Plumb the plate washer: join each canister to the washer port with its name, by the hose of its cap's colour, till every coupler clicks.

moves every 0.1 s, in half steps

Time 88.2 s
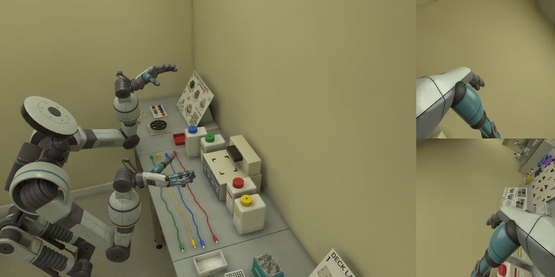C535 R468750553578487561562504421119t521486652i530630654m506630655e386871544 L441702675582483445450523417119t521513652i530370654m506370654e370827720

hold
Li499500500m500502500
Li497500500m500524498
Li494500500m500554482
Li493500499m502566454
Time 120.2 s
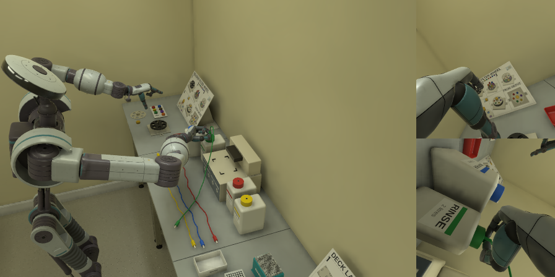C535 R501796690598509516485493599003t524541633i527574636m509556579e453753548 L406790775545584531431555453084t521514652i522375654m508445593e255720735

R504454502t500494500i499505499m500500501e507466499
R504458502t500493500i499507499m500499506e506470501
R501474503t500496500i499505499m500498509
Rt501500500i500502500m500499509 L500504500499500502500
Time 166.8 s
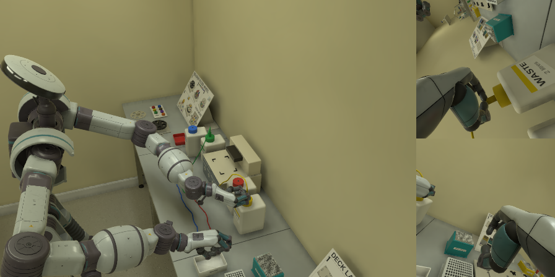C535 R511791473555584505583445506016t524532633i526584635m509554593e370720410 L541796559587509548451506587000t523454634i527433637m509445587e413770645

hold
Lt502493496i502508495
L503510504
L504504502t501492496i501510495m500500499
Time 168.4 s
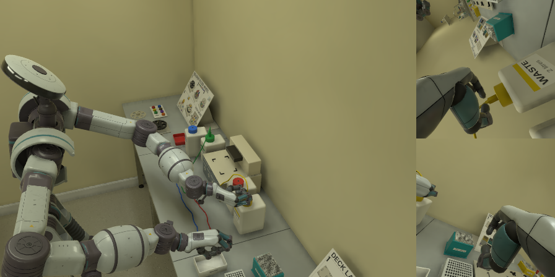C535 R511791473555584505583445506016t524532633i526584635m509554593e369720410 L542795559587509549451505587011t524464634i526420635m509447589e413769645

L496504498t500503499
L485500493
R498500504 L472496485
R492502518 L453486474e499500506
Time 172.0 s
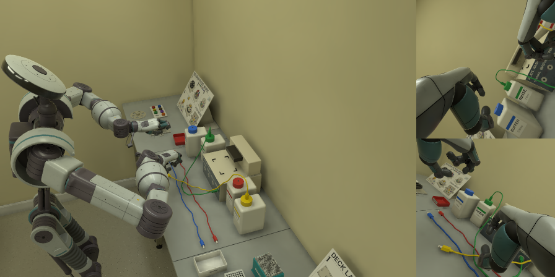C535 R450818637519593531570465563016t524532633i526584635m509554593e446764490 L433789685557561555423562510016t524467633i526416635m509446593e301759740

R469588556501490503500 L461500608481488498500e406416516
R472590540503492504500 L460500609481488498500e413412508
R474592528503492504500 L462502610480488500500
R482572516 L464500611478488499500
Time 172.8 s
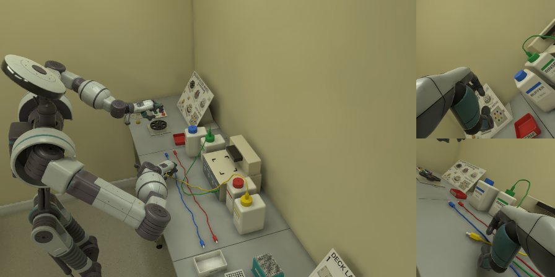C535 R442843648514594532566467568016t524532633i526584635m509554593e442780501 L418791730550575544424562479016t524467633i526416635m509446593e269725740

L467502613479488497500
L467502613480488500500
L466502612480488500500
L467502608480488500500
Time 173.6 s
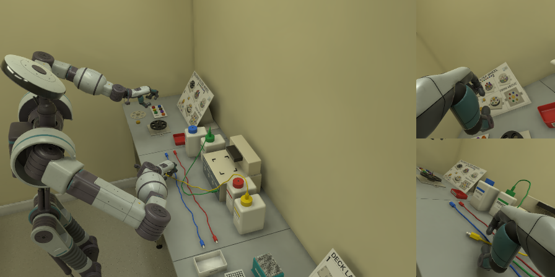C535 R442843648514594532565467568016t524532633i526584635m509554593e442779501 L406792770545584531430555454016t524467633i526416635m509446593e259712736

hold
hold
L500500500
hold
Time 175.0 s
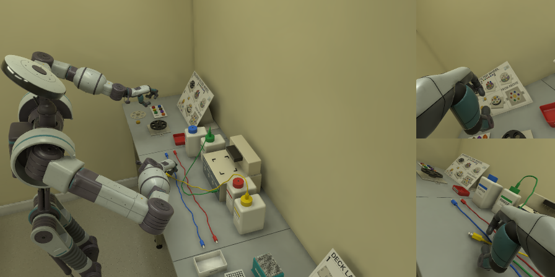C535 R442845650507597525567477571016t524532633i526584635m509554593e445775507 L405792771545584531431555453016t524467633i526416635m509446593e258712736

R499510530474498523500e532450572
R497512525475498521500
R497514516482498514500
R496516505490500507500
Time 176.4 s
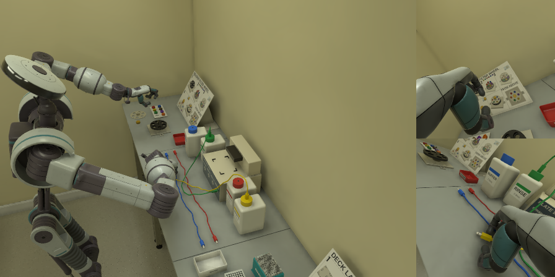C535 R440851654492599507568500573016t524533633i526583635m509554593e449770521 L405792771545584531431555453016t524467633i526416635m509446593e258712736

hold
Rt500503500i500497501
Rt500504500i500496500
Ri500496500
Rt500503500i501496500
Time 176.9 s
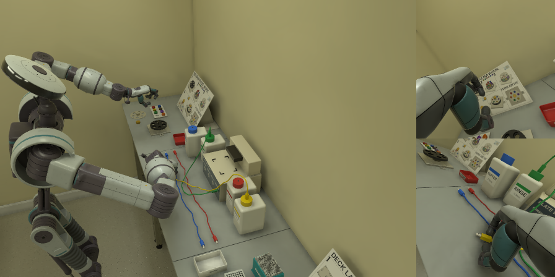C535 R440851654492599507568500573011t524536633i526580635m509554593e449770521 L405792771545584531430554453016t524467633i526416635m509446593e258712736

Ri501496501
Rt500502500i500496501
R500506500t500502501i500496501
Rt500503500i500496500
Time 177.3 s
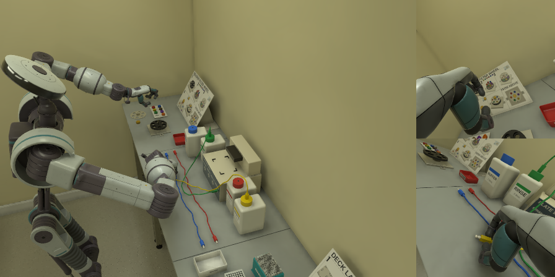C535 R440851655492599507568500573006t524539633i527575635m509554593e449770521 L405792771545584531431555453016t524467633i526416635m509446593e258712736

R499506497t500503500i501496500
Rt500502499i500497499m500500499
Rt501509496i502491496m500500496
Rt502516492i503485491
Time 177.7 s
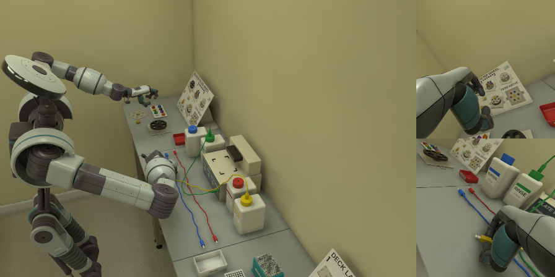C535 R440851654492599507568500573003t525540632i527573634m509555590e449770520 L405792771545584531430555453016t524467633i526416635m509446593e258712736

R500504500t502517492i503484491m500500496
Rt502519492i503483492m500500496
Ri503484493m500500496
Rm500500496
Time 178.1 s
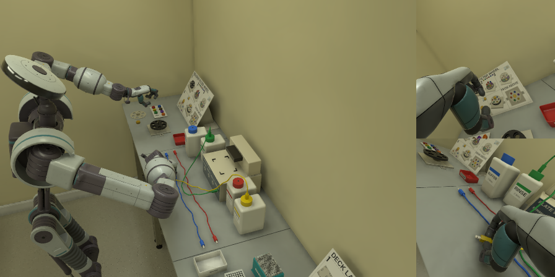C535 R439851654492599507568500573002t524541633i527571634m509555585e449770521 L405792771545584531431555453016t524467633i526416635m509446593e258712736

Rm500500496
hold
Rt503519491m500500496
R503494499500502500500
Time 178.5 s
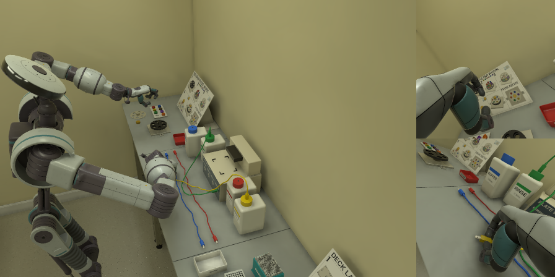C535 R439851654492599507568500573002t524541633i527571634m509555581e449770521 L405792771545584531431555453016t524467633i526416635m509446593e258712736

R504476497499506502500
R509456495500514504500m500501498
R514444493502526510500e505482494
R518442491501534512500e505484494
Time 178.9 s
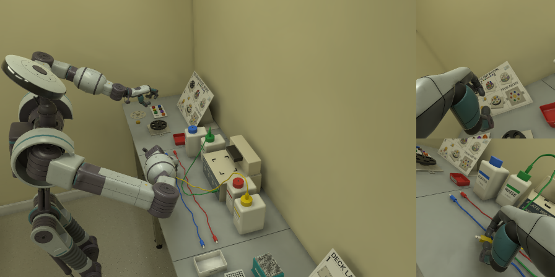C535 R442842653488599509577503563002t524541633i527571634m509556578e450768519 L405792771545584531431555453016t524467633i526416635m509446593e258712736

R518440491501536512500e505486498
R518448491499536511500e504490500
R518454491499536511500e502492501
R518462489500536513500e502494501
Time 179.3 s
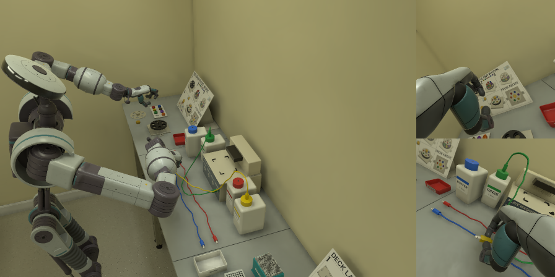C535 R445831651483597515591510541002t524541633i527571634m509556578e451765518 L405792771545584531431555453016t524467633i526416635m509446593e258712736

R519470487500536513500
R519478487499536511500
R521478488499536511500
R519486487499536511500
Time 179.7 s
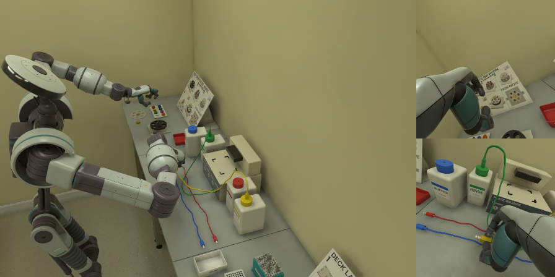C535 R449826649479595521597518517002t524541633i527571634m509556578e451766518 L405792771545584531431555453016t524467633i526416635m509446593e258712736

R519490487501536512500
R518492486501534512500e499504502
R520492485499536513500e499500502
R520494485499536511500e496506503
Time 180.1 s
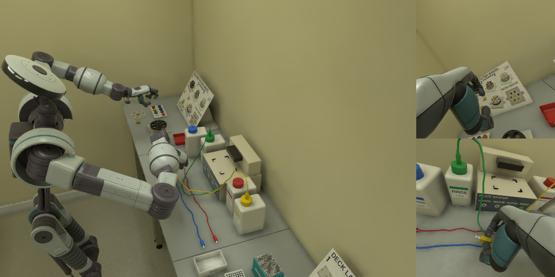C535 R453824646476593528596527491002t524541633i527571634m509556578e450767518 L405792771545584531431555453016t524467633i526416635m509446593e258712736

R518498486501536512500e495510502
R516504485500536513500
R520500485501536512500
R520502485499534511500
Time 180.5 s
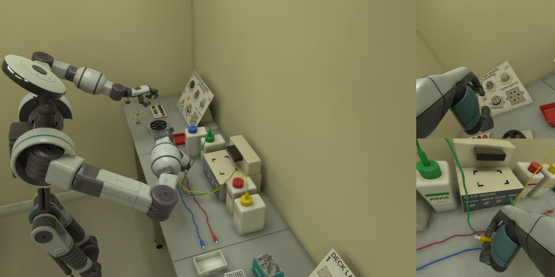C535 R457824643477591536588535468002t524541633i527571634m509556578e449770518 L405792771545584531431555453016t524467633i526416635m509446593e258712736

R517504483499534511500
R516506485501536512500
R516508485500536513500t504519490e495514502
R516512485500536513500e495512502
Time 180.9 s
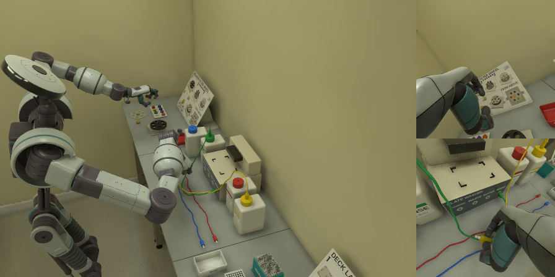C535 R460825640478588542573543447002t524541633i527571634m509556578e447774518 L405792771545584531430555453016t524467633i526416635m509446593e258712736

R514512484499536511500
R512514484499536511500
R511518485501536512500
R511524485501536512500
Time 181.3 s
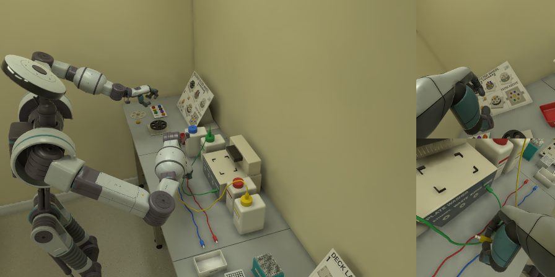C535 R463828637483586548553549431002t524541633i527571634m509556578e445778517 L405792771545584531430555453016t524467633i526416635m509446593e258712736

R511524485501536512500
R508528484500536513500
R506534483500534513500e489522495
R505534485499532511500
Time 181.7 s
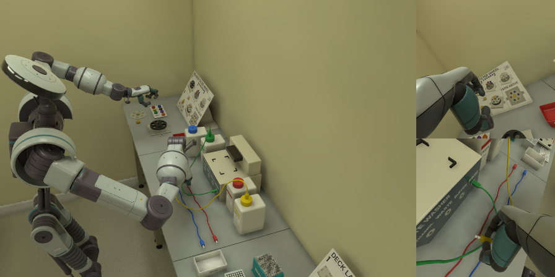C535 R465835634488584553529554421002t524541633i527571634m509556578e442783517 L405792771545584531430554453016t524467633i526416635m509446593e258712736

R504528486501526507500
R502518492500516504500
hold
R500502500
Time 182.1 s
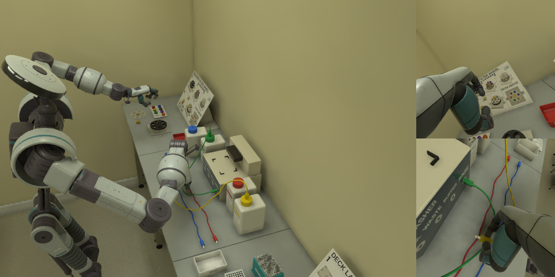C535 R465838632491584554519555418002t524541633i527571634m509556578e441786516 L405792771545584531431555453016t524467633i526416635m509446593e258712736

R502500501500500500500
Rt504519489i503485493
R500500500
hold
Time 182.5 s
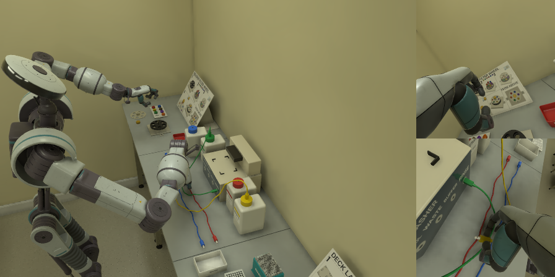C535 R465838632491584554519555419002t525541633i532571634m509556578e441786516 L405792771545584531431555453016t524467633i526416635m509446593e258712736

hold
hold
hold
hold
R519502507499504502500
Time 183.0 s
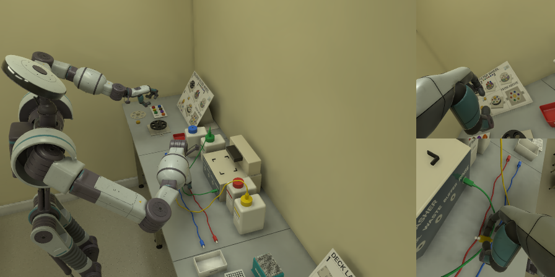C535 R465838632491584554519555419002t524542632i532571634m509556578e441786516 L405792771545584531431555453016t524467633i526416635m509446593e258712736

R539502511498506504500
R558504518498508504500
R568506521497508505500e511484538
R567508522497508505500e512482541
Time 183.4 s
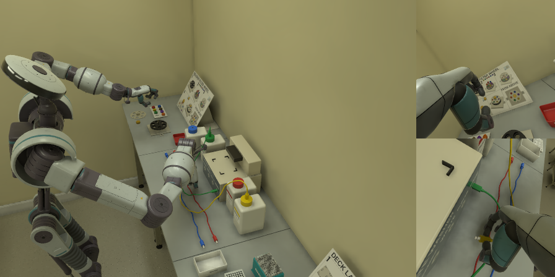C535 R476839635490584553513554417002t524542632i532571634m509556578e442785523 L405792771545584531431554453016t524467633i526416635m509446593e258712736

R564504519498508504500t505519490i498484492e510482540
R552504516499506502500e504486533
R541500512e504488524
R526498510501502498500
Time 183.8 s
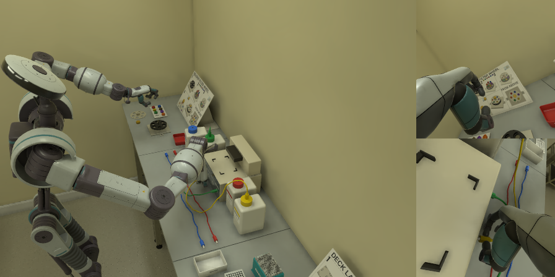C535 R487839639490584553508554416001t525542633i534571635m509556578e444781530 L405792771545584531431555453016t524467633i526416635m509446593e258712736

R517500506
R514500504t506519490i497484491
R509500504
R507498503
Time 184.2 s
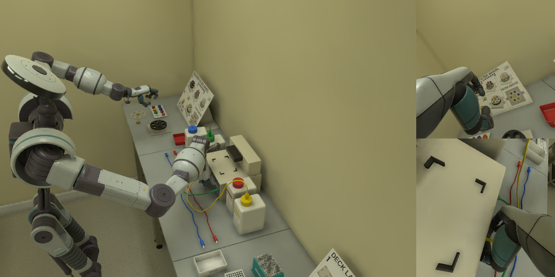C535 R490839640491584553509554416002t524542632i527571635m509556578e444780532 L405792771545584531431555453016t524467633i526416635m509446593e258712736

R505504498i503486493
hold
hold
hold
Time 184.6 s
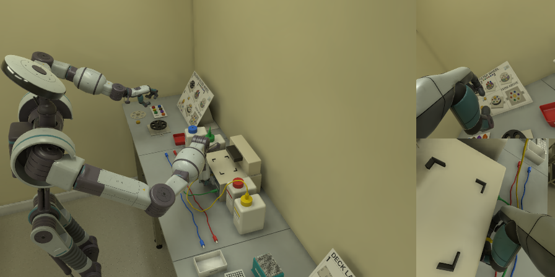C535 R490839640491584553509554416002t524542632i528571635m509556578e444781532 L405792771545584531431555453016t524467633i526416635m509446593e258712736

Ri502485492
hold
hold
R508500502i499484490
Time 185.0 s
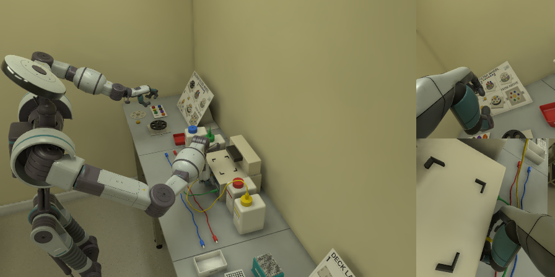C535 R490839640491584553509554416001t525542632i532571635m509556578e444781532 L405792771545584531431555453016t524467633i526416635m509446593e258712736

R510500502
R512500503
R513498506t507518490i497483489
R513498506
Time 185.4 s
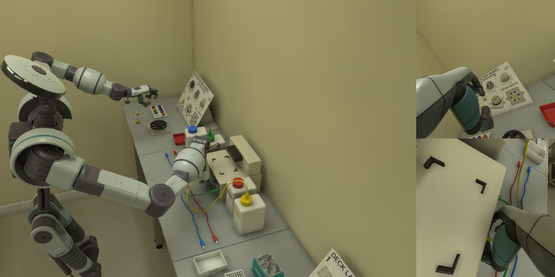C535 R490840640491584553508554416001t524542632i533571635m509556578e444781532 L405792771545584531431555453016t524467633i526416635m509446593e258712736

hold
Rt508518490i500484491
hold
hold
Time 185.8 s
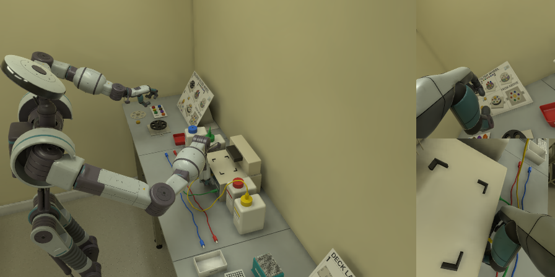C535 R491839641491584554509554416002t525541632i527571635m509556578e444780533 L405792771545584531431555453016t524467633i526416635m509446593e258712736

Ri502486493
hold
Rt506515494i502489495
Rt502505498i501496498
R506504496t500499500i500499500
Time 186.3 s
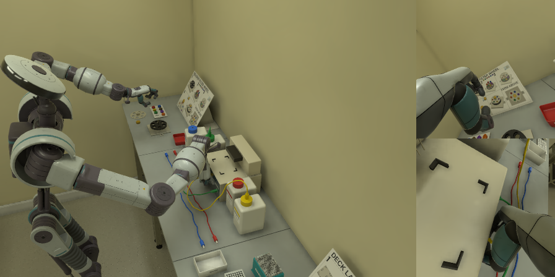C535 R491839641492584553509554416003t525541632i527571635m509556578e444780533 L405792771545584531431555453016t524467633i526416635m509446593e258712736

Ri500500499
R501502498t501500500i500501500
R490500498500498500500t502500499
R478500494501494498500t502498500i500503500
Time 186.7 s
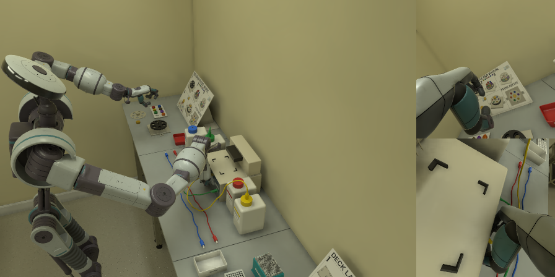C535 R491839640491584553509554416006t525538632i527573635m509556578e444780532 L405792771545584531430555453016t524467633i526416635m509446593e258712736

R470500493502492496500t501497499i499504499
R468498494502492496500i499504499
R480498495t499499500i499504500m500499505
Rt499501501m500498509
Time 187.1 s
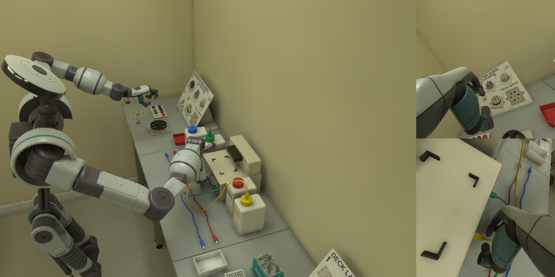C535 R485839639491584554514554417011t525535632i526578634m509555579e443782528 L405792771545584531431555453016t524467633i526416635m509446593e258712736

R499500502500500500500t499502502i500501501m500499511
hold
R500500500i500499501m500501506
R503500499t500504500i501496500
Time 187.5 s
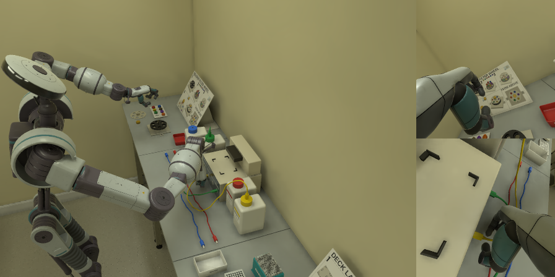C535 R485839639491584554515554417009t524537633i526578635m509554591e443782528 L405792771545584531431555453016t524467633i526416635m509446593e258712736

Rt500505500i501495500
R504500502501498498500i501495500
Rt500503500i500495500
R504500502t500503500i500495500
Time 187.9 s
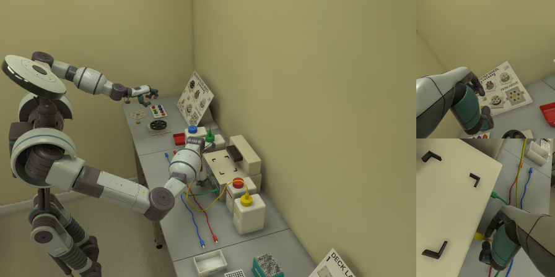C535 R486839639491584554516555418001t524542634i527572635m509555593e443782528 L405792771545584531431555453016t524467633i526416635m509446593e258712736

R504500502t500503500i500495500
Rt500504500i501495500
Rt500504500i500499500
Rt500504498i501496498m500500499
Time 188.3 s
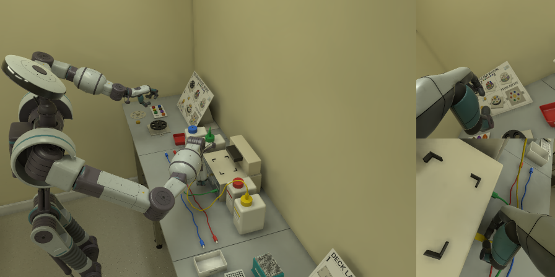C535 R486839639491584554516555418000t524545634i527569636m509555593e444782528 L405792771545584531431555453016t524467633i526416635m509446593e258712736

Rt501512494i502488493m500500496
Rt502518489i504481488
R503498499t503519489i504480488m500500496
R506496501t503519489m500500496
